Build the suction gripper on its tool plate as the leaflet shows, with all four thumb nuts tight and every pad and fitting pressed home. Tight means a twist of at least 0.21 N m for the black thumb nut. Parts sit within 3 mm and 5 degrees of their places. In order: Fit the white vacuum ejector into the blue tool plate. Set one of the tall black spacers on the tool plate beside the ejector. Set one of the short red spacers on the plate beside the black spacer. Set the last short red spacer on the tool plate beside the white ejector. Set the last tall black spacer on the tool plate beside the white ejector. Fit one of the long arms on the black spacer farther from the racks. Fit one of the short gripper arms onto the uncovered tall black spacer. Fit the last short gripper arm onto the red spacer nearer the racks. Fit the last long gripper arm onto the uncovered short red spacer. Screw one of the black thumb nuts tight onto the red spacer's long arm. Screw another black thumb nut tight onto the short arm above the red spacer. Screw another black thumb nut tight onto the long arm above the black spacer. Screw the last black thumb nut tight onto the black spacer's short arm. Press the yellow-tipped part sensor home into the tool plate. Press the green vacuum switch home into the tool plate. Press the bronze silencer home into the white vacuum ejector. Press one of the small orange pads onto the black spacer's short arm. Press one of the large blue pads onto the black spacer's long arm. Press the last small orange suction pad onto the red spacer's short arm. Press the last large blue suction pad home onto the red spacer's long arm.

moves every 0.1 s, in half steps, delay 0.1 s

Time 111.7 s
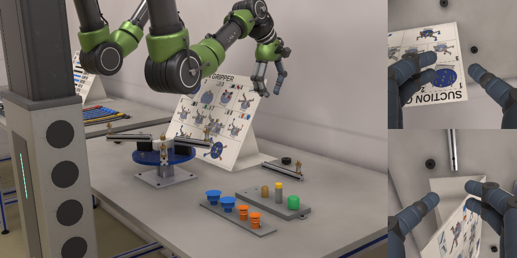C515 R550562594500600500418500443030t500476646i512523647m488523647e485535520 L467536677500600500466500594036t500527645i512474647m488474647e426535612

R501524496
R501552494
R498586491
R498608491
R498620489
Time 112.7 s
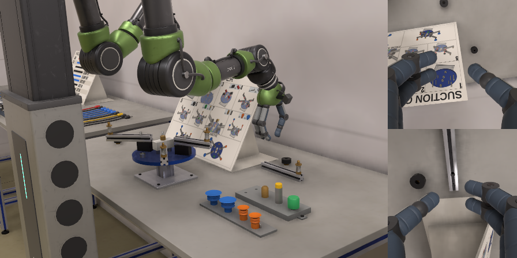C515 R550597592500600499418499443030t500476646i512523647m488523647e481536515 L467536677500600500466500594036t500527645i512474647m488474647e426535612

R499546496500500498500
hold
hold
R499500498
hold
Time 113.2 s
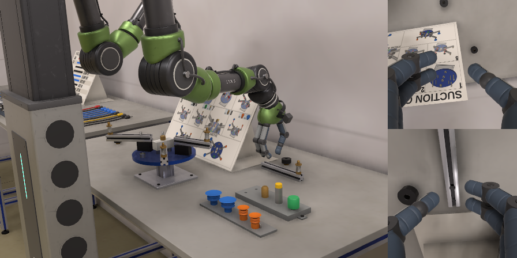C515 R550608591500600500418500443030t500476646i512523647m488523647e482536516 L467536677500600500466500594036t500527645i512474647m488474647e426535612

hold
R498514500
R498528501
R497542503
R497546503
R498540501
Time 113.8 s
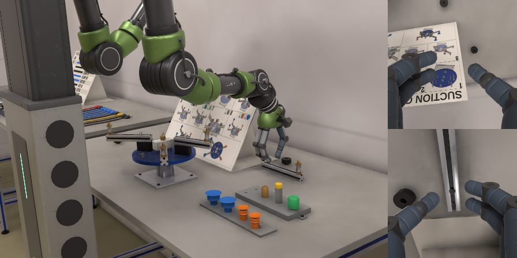C515 R550612592500600500418500443030t500476646i512523647m488523647e482536517 L467536677500600500466500594036t500527645i512474647m488474647e426535612

R498532500t500504500i500496500m500496500
R499520498t500505500i500495500m500495500
Rt500505500i500495500m500495500
Rt500505500i500495500m500495500
Rt500505500i500495500m500495500
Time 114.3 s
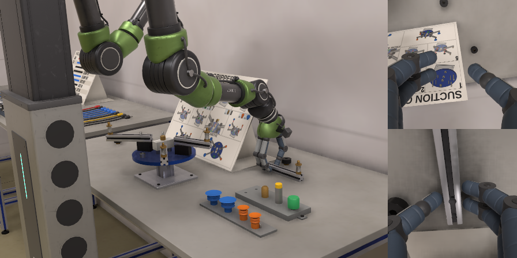C515 R550619592500600500418500443022t500480646i512519647m488519647e484536518 L467536677500600500466500594036t500527645i512474647m488474647e426535612

Rt500505500i500495500m500495500
Rt500504499i500497499m500496499
Rt500512495i500490496m500490496
Rt500520490i500484493m500484493
R499488498t500523488i500482492m500482492
R499464498i500481492m500481492
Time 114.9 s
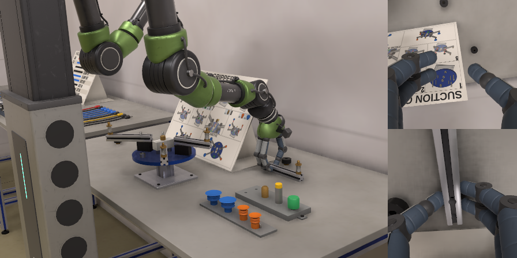C515 R550619592500600500418500443015t500484645i512516647m488516647e484536518 L467536677500600500466500594036t500527645i512474647m488474647e426535612

R495428497502504500500
R489390493500512500500t500521490
R478364489500524500500
R467352484500538498500
R452356479502554499500
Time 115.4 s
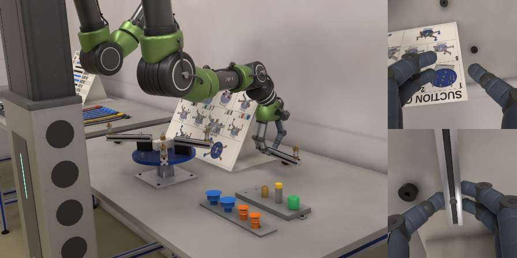C515 R549602591500600500414500448014t500485644i512516647m488516647e480536514 L467536677500600500466500594036t500527645i512474647m488474647e426535612

R440366474502568499500
R433382472507578497500
R430402474511584496500
R429422477517584496500
R431438480526582494500
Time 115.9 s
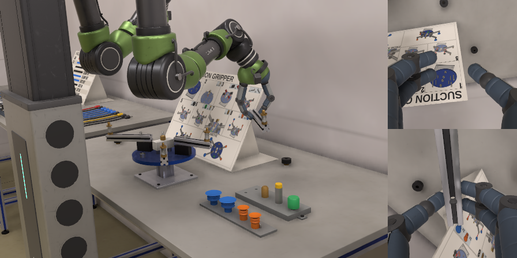C515 R536575586503600505400503495014t500485644i512516647m488516647e476536509 L467536677500600500466500594036t500527645i512474647m488474647e426535613

R432452482532580495500
R434462483540578495500
R436470485546574498500
R439476488549570501500
R440482492554566508500
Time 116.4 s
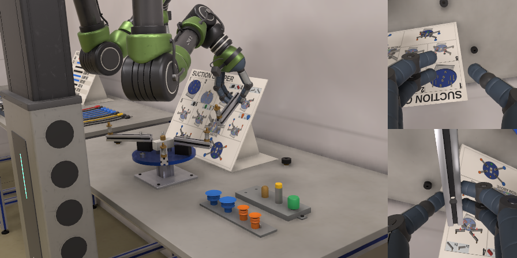C515 R524565584514596523412501547014t500485644i512516647m488516647e473536500 L467536677500600500466500594036t500527645i512474647m488474647e426535613

R442486495556564515500
R443490497557562521500
R443492499555558527500
R442496501553556535500
R442500503552554543500
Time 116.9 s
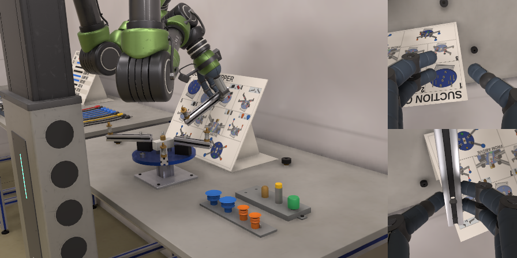C515 R510561584525581553449465578014t500485644i512516647m488516647e473533486 L467536677500600500466500594036t500527645i512474647m488474647e426535613

R443502507547552552500
R444504512542550559500
R443506516533550563500
R442508519525550567500
R443512524515550569500
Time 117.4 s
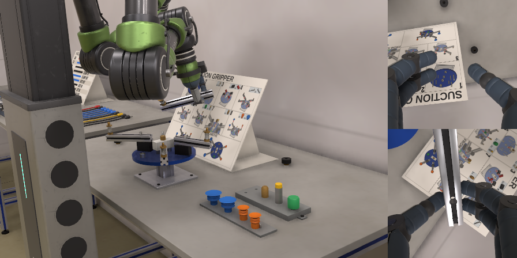C515 R499562586522570568494431573014t500485644i512516647m488516647e471530478 L467536677500600500466500594036t500527645i512474647m488474647e426535613

R444514528506550571500
R445516532496550569500
R447520533487552567500
R448522537477554562500
R448526539470556557500
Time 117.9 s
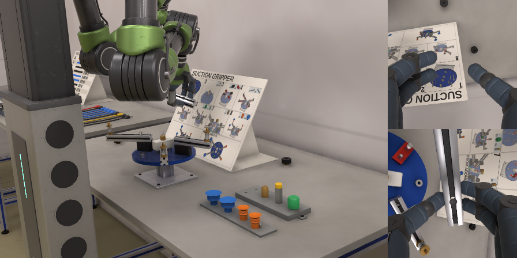C515 R486566592512576564559443557014t500485644i512516647m488516647e471532484 L467536677500600500466500594036t500527645i512474647m488474647e426535613

R450530540462558549500
R451534542455558543500
R453540543451560534500t500520491i500480491m500480491
R455550545447562527500
R460558540449554517500
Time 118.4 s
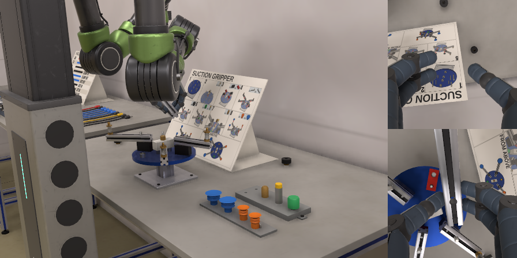C515 R475573600505593536593483532014t500485644i512516647m488516647e476536502 L467536677500600500466500594036t500527645i512474647m488474647e426535613

R468562530457542509500
R480550516470526503500
R490530506
hold
R499500498500502500500
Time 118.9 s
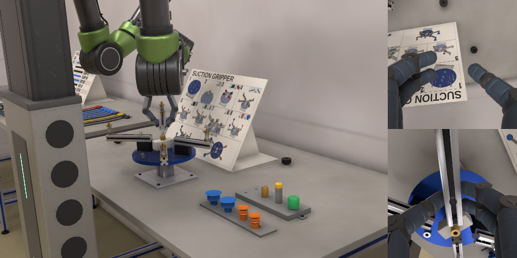C515 R469584606504600507600495507014t500485645i512516647m488515646e477536518 L467536677500600500466500594036t500527645i512474647m488474647e426535613

hold
R500498498
hold
R500504498500498498500
R499508498499496494500
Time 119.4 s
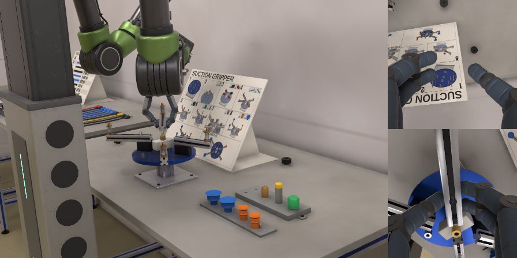C515 R469585606504600505600496506014t500485645i512516647m488515646e477536518 L467536677500600500466500594036t500527645i512474647m488474647e426535613

R498512500500496492500
R498512500
R499512498
R499512498
R499514496
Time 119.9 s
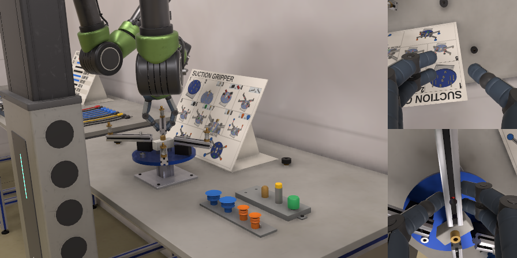C515 R469588606508600505599492508014t500485645i512516647m488515646e477536519 L467536677500600500466500594036t500527645i512474647m488474647e426535613

R499518496
R499498496
hold
R499496498
hold
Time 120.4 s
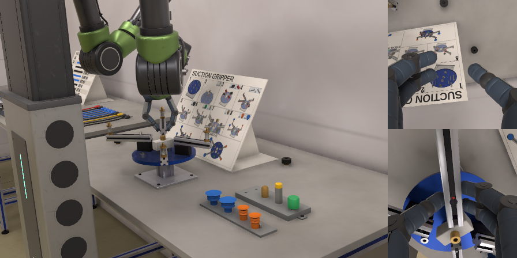C515 R469588606508600505599492508014t500485644i512516647m488516646e477536519 L467536677500600500466500594036t500527645i512474647m488474647e426535613

hold
hold
R499494496
R499490496
R499490498
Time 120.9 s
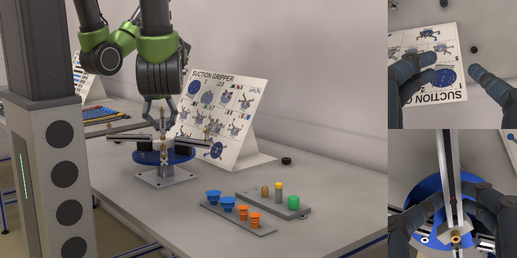C515 R469588606508600505599492508014t500485645i512516647m488516646e477536519 L467536677500600500466500594036t500527645i512474647m488474647e426535613

hold
hold
hold
hold
R499498496506500501500
R499498496509500504500
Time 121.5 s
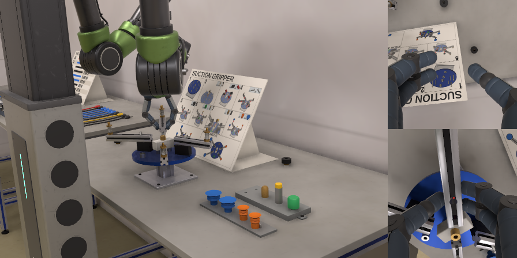C515 R469587606508600505599492508014t500485645i512516647m488516646e477536519 L467536677500600500466500594036t500527645i512474647m488474647e426535613

R499502496509500504500
R499508498
R499512498t500519492i500479490
R499514498
R499514498
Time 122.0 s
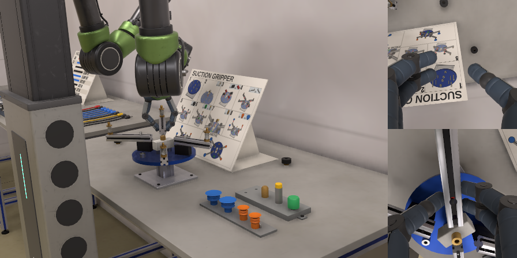C515 R469588606506599509599494508014t500484645i512515646m488515646e477536516 L467536677500600500466500594036t500527645i512474647m488474647e426535613

R499514498
R499512498
R501512496
R501512496
hold
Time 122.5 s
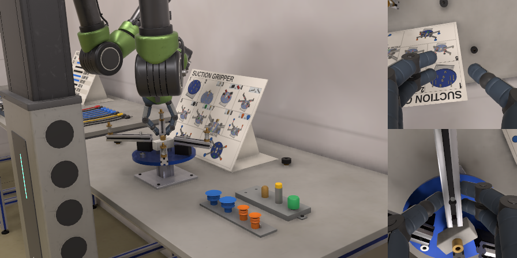C515 R469591606506599509599493508014t500484645i512515646m488515646e477536516 L467536677500600500466500594036t500527645i512474647m488474647e426535613

hold
hold
R499510498502502500500
R496520499500504500500t500514494i500486494m500487495
R496518499t500505498i500495498m500495498
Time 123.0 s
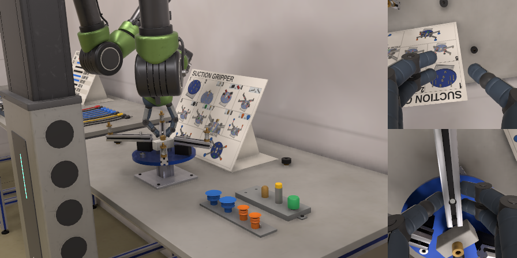C515 R469593606506599510600494507014t500484645i512515646m488515646e477536516 L467536677500600500466500594036t500527645i512474647m488474647e426535613

Rt500499500i500501500m500501500
Rt500498500i500502500m500502500
Rt500497500i500503500m500503500
Rt500496500i500504500m500503500
Rt500493500i500507500m500507500
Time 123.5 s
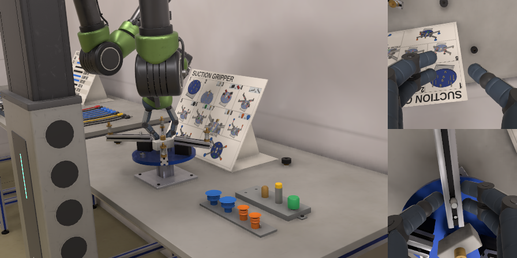C515 R469595606506599509600493506021t500481645i512518647m488518646e477536516 L467536677500600500466500594036t500527645i512474647m488474647e426535613

Rm500506500
Ri500504500m500504500
hold
R505488497
R513466497
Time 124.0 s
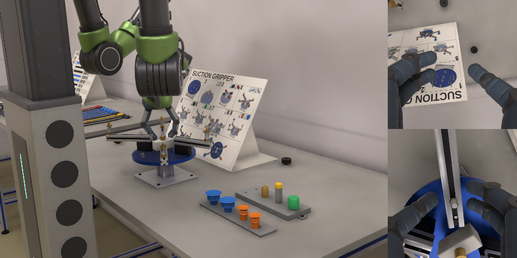C515 R469595606506599509600494506033t500475645i512524647m488524646e477536516 L467536677500600500466500594036t500527645i512474647m488474647e426535613

R531436497504502499500
R554404496506504499500
R573384494510508500500t500498500i500502500m500502500
R581374494514514501500
R584372493518518500500
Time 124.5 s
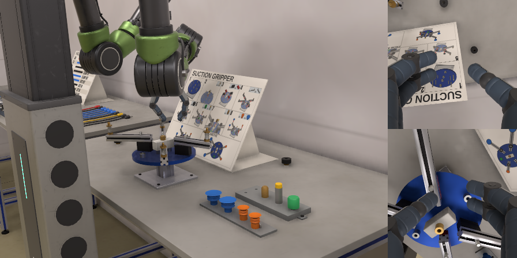C515 R479578606506599514600494503034t500474645i512525647m488525646e478536515 L467536677500600500466500594036t500527645i512474647m488474647e426535613

R584370493523524499500
R586370493529530500500
R588374494533538499500
R594382491536550502500
R605396491540560505500
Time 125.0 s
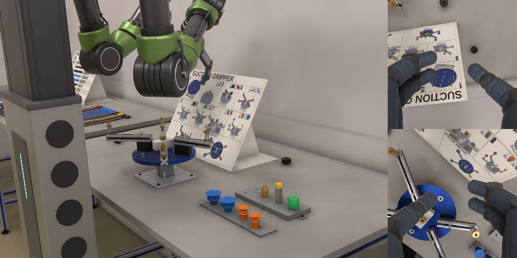C515 R497550605510595531598496480037t500473645i512526647m488526646e478536514 L467536677500600500466500594036t500527645i512474647m488474647e426535613

R619418493537570511500
R633442494529576515500
R645464497516580518500
R650480498503580523500
R654492501491578529500
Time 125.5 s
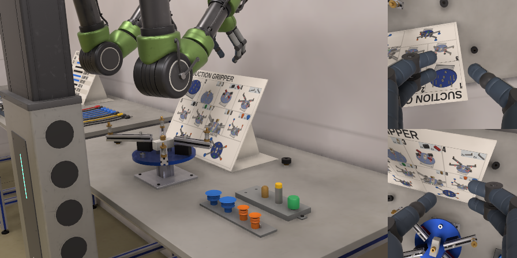C515 R525536605521588542574513434037t500473645i512526647m488526646e479536513 L467536677500600500466500594036t500527645i512474647m488474647e426535613

R658496502480574532500
R658502502471570536500
R656510501467566537500
R639538501467556536500
R611574501471542528500
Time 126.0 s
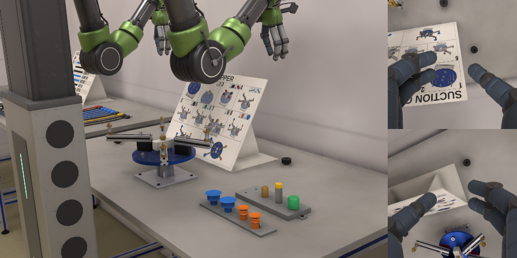C515 R555536605514597518532513406037t500473645i512526647m488526646e499532529 L467536677500600500466500594036t500527645i512474647m488474647e426535612

R570610500479528520500
R529636499488516509500
R502648499495508505500
R486654499498504501500
R480656499498504500500
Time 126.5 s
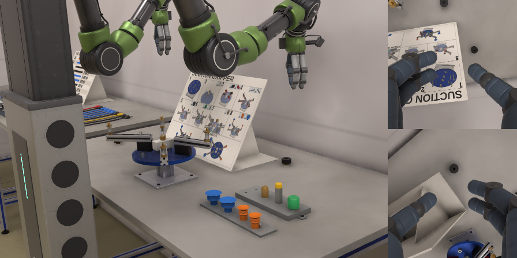C515 R570562605501600502510502400037t500473645i512526647m488526646e506528534 L467536677500600500466500594036t500527645i512474647m488474647e426535612

R479658501498502500500
R477658501
R477656501500500500500
R478642499
R482616498
